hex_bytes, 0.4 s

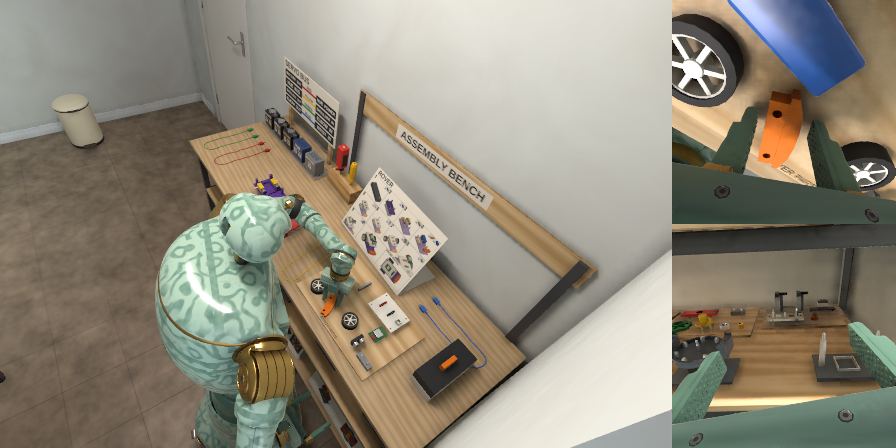R 56 1299 351, 82 7 56, 56 -19 -80, 110. L 90 1153 677, -11 97 -21, 91 2 -41, 45. Base. Camera 2033, 7 74 67, 100 -9 0

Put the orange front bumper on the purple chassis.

80080080080080080000080480284F800800800977800800800
